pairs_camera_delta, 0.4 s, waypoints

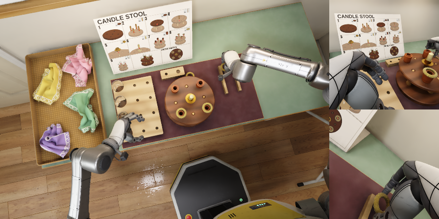R 298 -216 1088, 8 18 98, -16 -97 19, 24, tips 14 21 134, 16 74 136, 7 48 70, -11 46 61. L -98 78 895, 61 8 79, 10 98 -18, 55, tips 13 -15 134, 26 -86 135, 7 -86 136, -11 -43 71. Base. Camera 1087, 0 -18 -98

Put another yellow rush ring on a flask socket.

R: position x=-5 y=+0 z=-5 rotation rx=+2.1 ry=+10.7 rz=-1.9 grip=-15 thumb thumb_x=+1 thumb_y=+10 thumb_z=-2 index index_x=+1 index_y=-9 index_z=-2 middle middle_x=+0 middle_y=+0 middle_z=+0 ring ring_x=+0 ring_y=+0 ring_z=+0 | L: position x=+0 y=+0 z=+0 grip=-1 thumb thumb_x=-1 thumb_y=+0 thumb_z=+0 index index_x=+0 index_y=+1 index_z=+0 middle middle_x=+0 middle_y=+0 middle_z=+0 ring ring_x=+0 ring_y=-1 ring_z=+0 | base forward=+0 left=+0 turn_left=+0.0
